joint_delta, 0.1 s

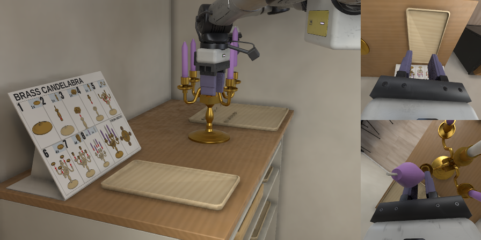R joints 73 85 -86 127 121 -73 -82, 309 -313 1175, -29 57 -77, 90 43 -2, 20. L joints 94 54 -110 128 81 -76 -132, 400 227 1132, 1 0 -100, 44 90 0, 38. Torso joints 524. Base. Camera 431 1236 1321, 5 -96 -26, -100 -5 1

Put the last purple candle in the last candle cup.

R531480455514487532514480 L499500500500499501501500 B500500500
